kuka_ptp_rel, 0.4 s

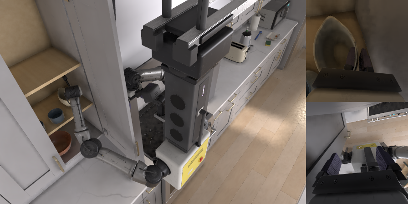R joints 144 3 -79 69 -39 115 -96, 305 58 951, 0 0 -100, 0 -100 0, 94. L joints 107 24 -53 57 72 -88 6, 699 204 887, 67 -31 -67, -42 -91 0, 15. Torso joints 746. Base. Camera -421 687 1892, 48 -52 -71, -76 -65 -4

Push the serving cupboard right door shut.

L: GRIP(40.1)
